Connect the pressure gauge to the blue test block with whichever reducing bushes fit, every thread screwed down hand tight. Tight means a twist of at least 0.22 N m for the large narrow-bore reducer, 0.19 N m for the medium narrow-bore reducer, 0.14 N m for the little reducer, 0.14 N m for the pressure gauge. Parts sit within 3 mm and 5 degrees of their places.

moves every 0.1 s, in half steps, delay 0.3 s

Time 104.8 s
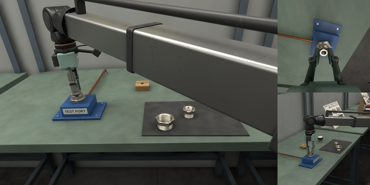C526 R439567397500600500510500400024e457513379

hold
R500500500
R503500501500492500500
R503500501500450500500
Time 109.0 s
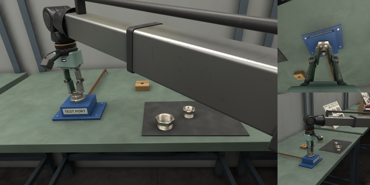C526 R439567397500600500408500538024e457513379

R500500500500644500500
R500500500500644500500
R500500500500644500500
R500500500500644500500
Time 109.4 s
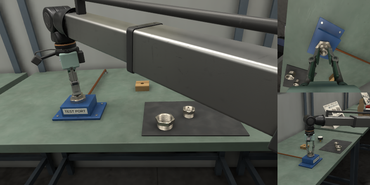C526 R439567397500600500469500595024e457514379

R500500500500644500500
R500500500500644500500
R500500500500642500500
R500500500500642500500
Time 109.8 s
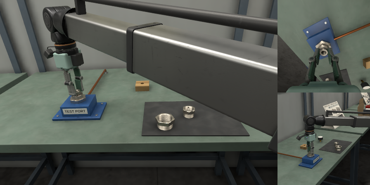C526 R439567397500600500553500585024e457514379

R500500500500644500500
R500500500500644500500
R499500498500644500500
R499500498500644500500
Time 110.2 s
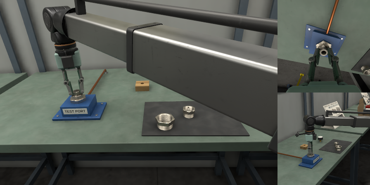C526 R439567397500600500599500515024e457514379

R499500498500644500500
R500500500500644500500
R500500500500642500500
R500500500500636500500
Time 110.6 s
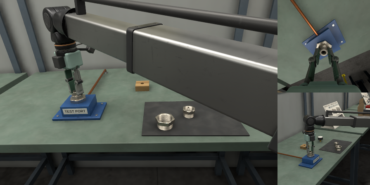C526 R439567397500600500575500434024e457514379

R500500500500600500500
R499500498500558500512
hold
hold
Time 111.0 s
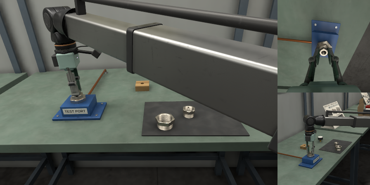C526 R439567397500600500500500400024e457514379

hold
R501500502500492500500
R501500502500450500500
R501500502500404500500
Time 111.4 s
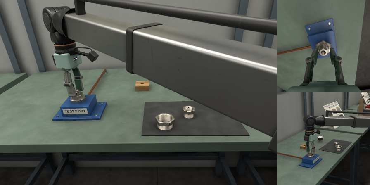C526 R439567397500600500474500403036e456514379

R500500500500370500500
R500500500500356500500
R500500500500352500500
R500500500500352500500
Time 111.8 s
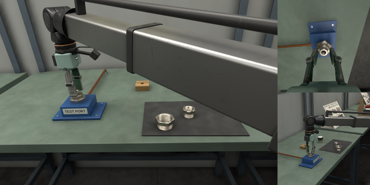C526 R439567397500600500499500400036e457514379

R500500500500354500500
R500500500500354500500
R500500500500352500500
R500500500500352500500
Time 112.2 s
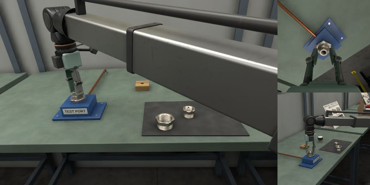C526 R439567397500600500576500435036e457514379

R500500500500352500500
R500500500500354500500
R500500500500354500500
R500500500500352500500
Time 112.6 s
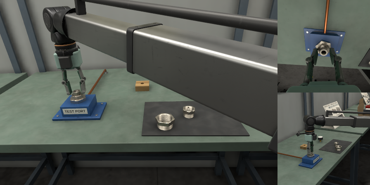C526 R439567397500600500598500518036e457514379

R500500500500352500500
R500500500500352500500
R500500500502354499500
R500500500502358499500
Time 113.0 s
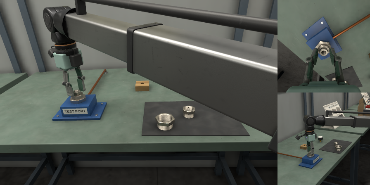C526 R439567397500600500557500582036e457514379

R499500498500382500500
R500500500500412500463
R500500500500450500500
hold
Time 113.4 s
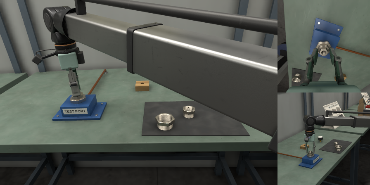C526 R439567397500600500463500593036e457514379

R500500500500494500500
hold
hold
hold
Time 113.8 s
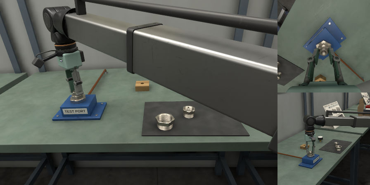C526 R439567397500600500429500571025e457514379

hold
R500500500500548500500
R500502500500596500500
R500502500500634500500
R500502500500642500500
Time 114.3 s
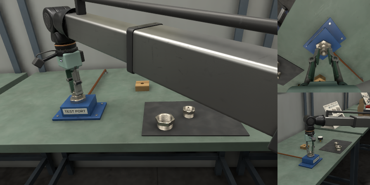C526 R439567397500600500430500571024e457514379

R500502500500644500500
R500502500500644500500
R500502500500644500500
R500502500500644500500
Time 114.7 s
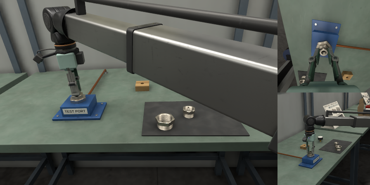C526 R439567397500600500498500600024e457514379

R499502498500644500500
R499502498500644500500
R499502498500646500500
R500502500500646500500
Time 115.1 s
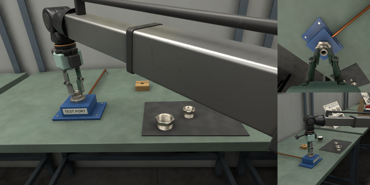C526 R439567397500600500575500566024e456514379

R500502500500644500500
R500502500500644500500
R499502498500644500500
R499502498500644500500
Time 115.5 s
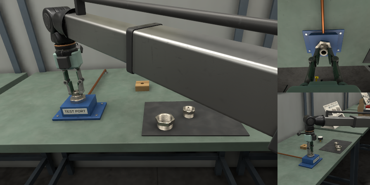C526 R439568397500600500599500484024e456514379

R499502498500644500500
R500502500500640500500
R500502500500614500500
R500502500500584500500
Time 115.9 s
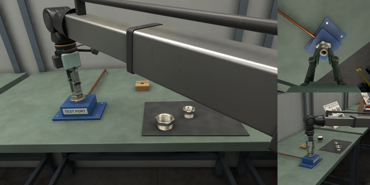C526 R439568397500600500552500414024e457514379

R499502498500566500500
R499500498500562500500
R499500498500546500500
hold
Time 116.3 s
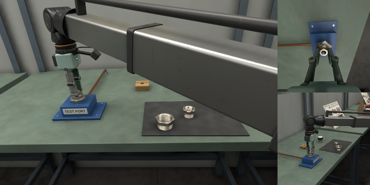C526 R439568397500600500489500401024e457514379

R500500500
hold
hold
R500500500500504500514
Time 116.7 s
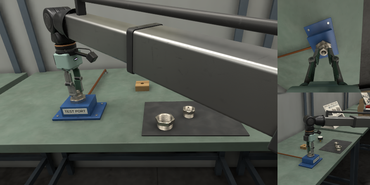C526 R439568397500600500467500406025e457514379

hold
hold
hold
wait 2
R509470503500494500500
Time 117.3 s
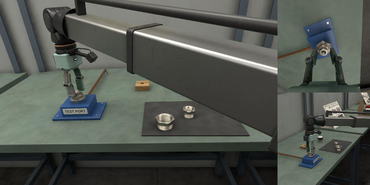C526 R439568397500600500466500406039e457514379

R526446506500482500525
R564442517500456500500
R603464527500430500500
R631492537500412500500
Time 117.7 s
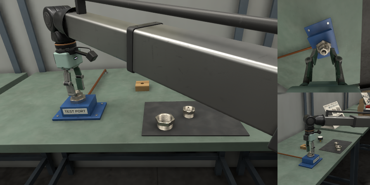C526 R440565397500600500467500406039e457513379

R642504539500404500500
R644510538500402500500
R643512540502402499500
R643514540502402499500
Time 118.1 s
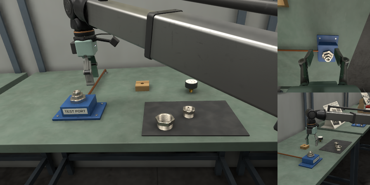C526 R458560402500600500508500400064e471507382

R643514540502400499500
R645514539499400498500
R645512539499400498500
R645512539499400498500
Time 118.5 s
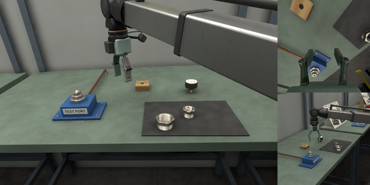C526 R483562408499600500562501422064e494509387

R642512539502400499500
R642514539502402499500
R642514539502402499500
R640516538500400500500
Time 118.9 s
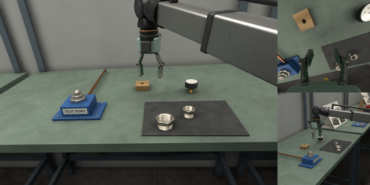C526 R508564415500600500596500471064e517511392

R633518535499402498500
R612522530499410498500
R583522523501426497500
R548516513502452499500
